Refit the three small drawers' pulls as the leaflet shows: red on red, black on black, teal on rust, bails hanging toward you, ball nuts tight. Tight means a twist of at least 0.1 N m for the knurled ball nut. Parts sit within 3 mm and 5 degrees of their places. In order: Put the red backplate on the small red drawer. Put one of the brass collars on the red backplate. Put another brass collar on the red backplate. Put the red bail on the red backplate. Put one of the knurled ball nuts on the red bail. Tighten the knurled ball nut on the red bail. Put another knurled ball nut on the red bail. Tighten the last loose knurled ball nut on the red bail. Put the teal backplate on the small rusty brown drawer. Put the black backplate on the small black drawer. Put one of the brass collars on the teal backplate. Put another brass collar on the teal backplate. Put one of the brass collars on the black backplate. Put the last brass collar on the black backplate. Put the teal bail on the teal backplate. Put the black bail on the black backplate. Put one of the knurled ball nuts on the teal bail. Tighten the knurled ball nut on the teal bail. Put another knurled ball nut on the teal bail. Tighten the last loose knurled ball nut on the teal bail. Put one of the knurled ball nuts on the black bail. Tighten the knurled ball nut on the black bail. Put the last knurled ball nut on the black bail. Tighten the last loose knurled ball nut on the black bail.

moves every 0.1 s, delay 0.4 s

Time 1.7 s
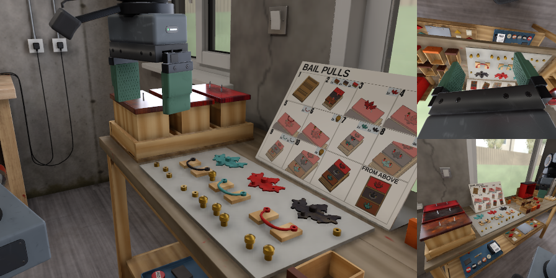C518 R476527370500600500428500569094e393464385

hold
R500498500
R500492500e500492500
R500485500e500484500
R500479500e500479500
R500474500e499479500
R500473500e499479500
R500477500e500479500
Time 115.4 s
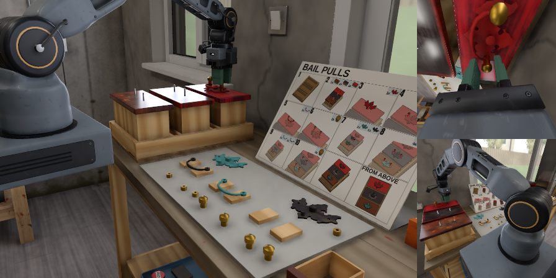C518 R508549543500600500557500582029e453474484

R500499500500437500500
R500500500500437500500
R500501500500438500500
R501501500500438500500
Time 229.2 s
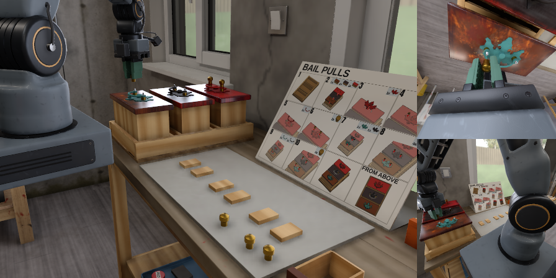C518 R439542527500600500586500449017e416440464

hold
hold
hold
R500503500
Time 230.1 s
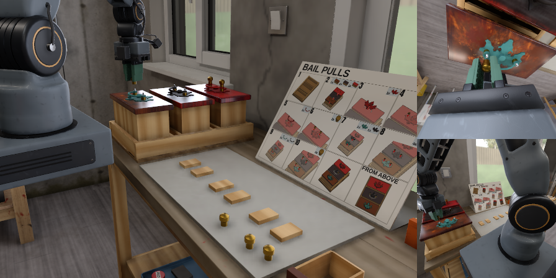C518 R440544527500600500586500449017e417441465

R501505500500511500500
R500505500500524500500
R500503500500540500500
R500502499500553500500
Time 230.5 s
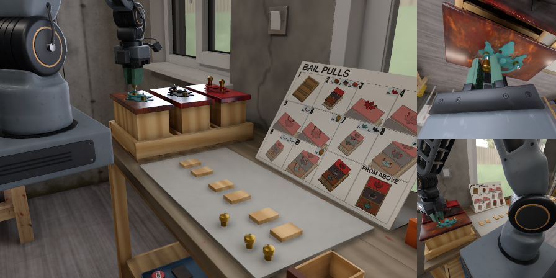C518 R440547526500600500586500449017e417441467

R500502499500560500500
R501502499500561500500
R501502499500561501500
R501502499500561501500
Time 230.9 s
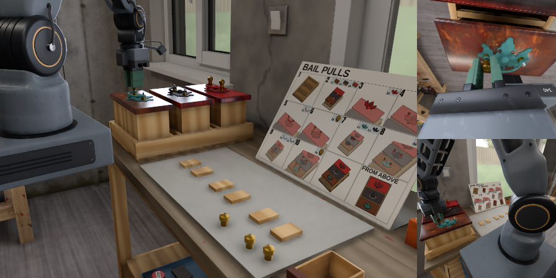C518 R440549527500600500565500424017e418442468

R500502500500562500500
R500502500499561500500
R500502500499561500500
R500502499500561500500
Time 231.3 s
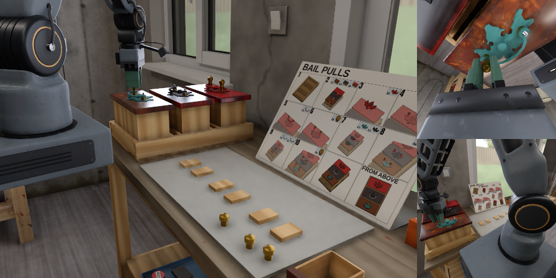C518 R440549527500600500485500401017e418442468

R500502499500562500500
R500502499500562500500
R500502500500560500500
R500502500500561500500
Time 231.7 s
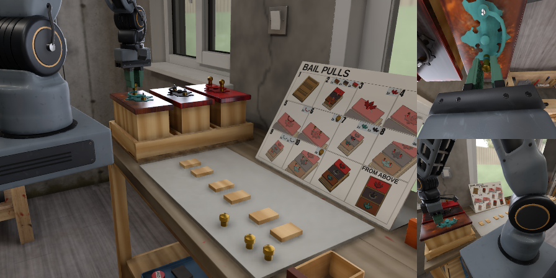C518 R440549526500600500414500448017e418442468

R500502500500561501500
R500502500500562501500
R500502500500561500500
R500502500500561500500
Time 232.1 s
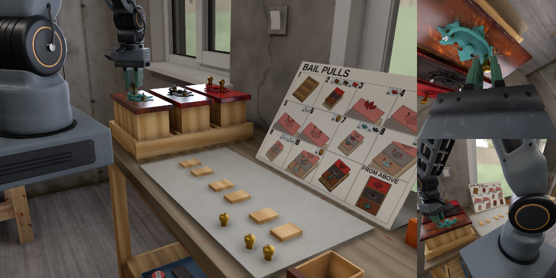C518 R440549526500600500406500534017e418442467

R500501500500561500500
R500501499500561500500
R500501499500561500500
R500501499500561501500
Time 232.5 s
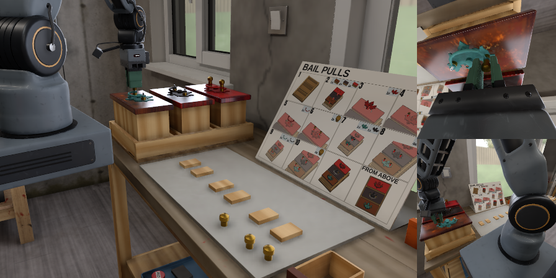C518 R440549527500600500456500590017e418442468

R501502499500561501500
R501501499500561500500
R500499499499560500500
R500498499499556500500
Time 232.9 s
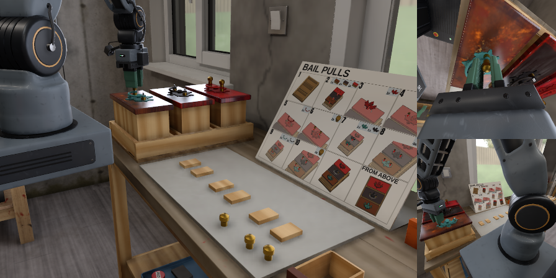C518 R440549527500600500540500592017e418442468

R500497499500536500500
R500497499500515500500
hold
hold
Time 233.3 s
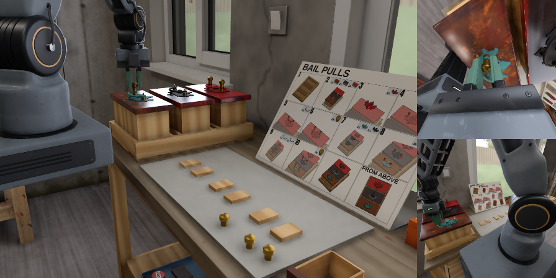C518 R440549527500600500599500516017e418442467

R500500500500500500514
R500501501500496500512
R500500500500476500500
R500500500500455500500
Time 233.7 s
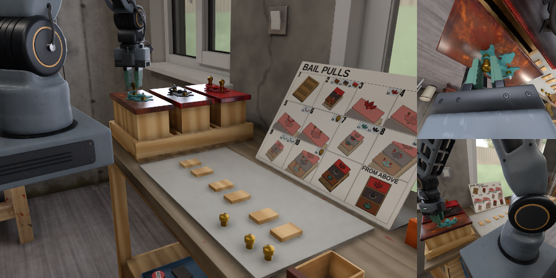C518 R440549526500600500599500484017e418442467

R500500500500444500500
R500500500500442500500
R500500500500441500500
R500500499500441500500
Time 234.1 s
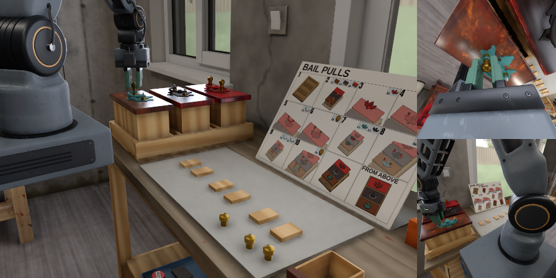C518 R440549526500600500600500497019e418442468

R500500500500442500500
R500500500500442500500
R500500500500441500500
R500500500500441500500
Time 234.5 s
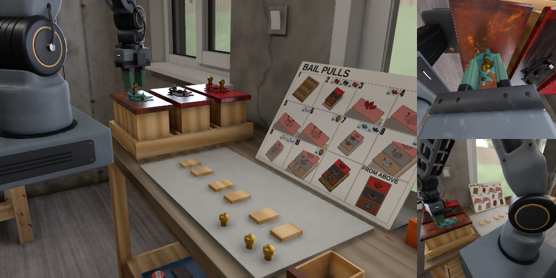C518 R440549527500600500562500578029e418442468

R500499500500442500500
R500500500500442500500
R500500500500442500500
R501500500500442500500
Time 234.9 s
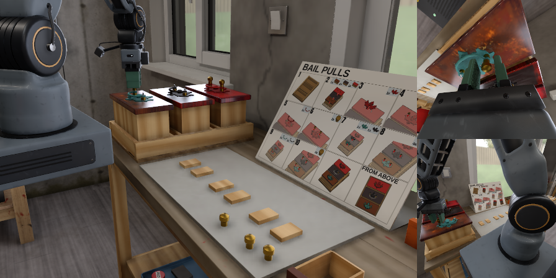C518 R440549526500600500483500599029e418442467

R501500500500442500500
R500500500500441500500
R500500500500442500500
R500500500500441500500
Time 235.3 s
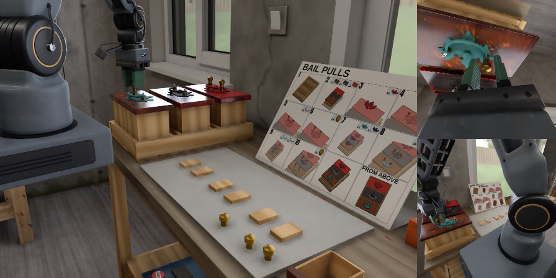C518 R440549526500600500421500561029e418442467

R500500500500442500500
R500500500500442500500
R500500500500442500500
R500500500500442500500
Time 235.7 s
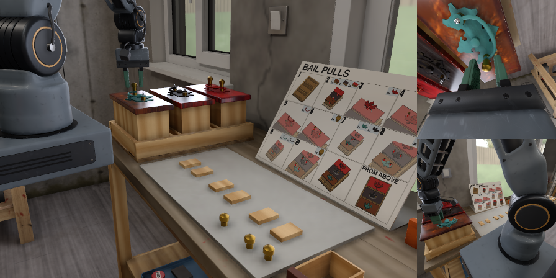C518 R440549527500600500404500472029e418442467

R500500500500442500500
R499500500500441500500
R500500500500442500500
R500500499500442500471
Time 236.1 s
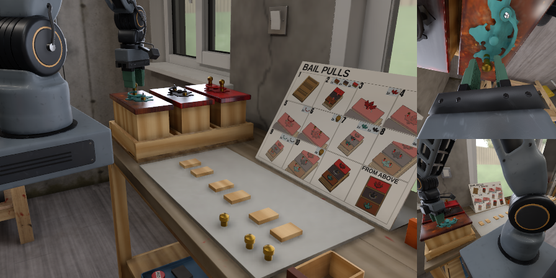C518 R440549527500600500448500415029e418442468

R501500499501442500500
R500500500501445500500
R500500500500465500500
hold
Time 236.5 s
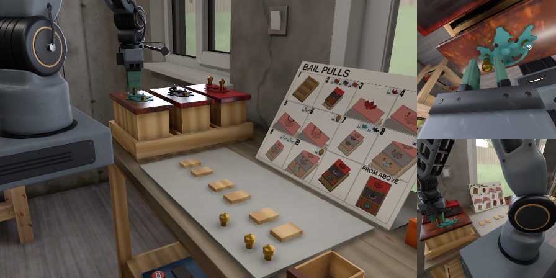C518 R440549527500600500529500404029e418442468

R500500500500498500500
hold
hold
hold
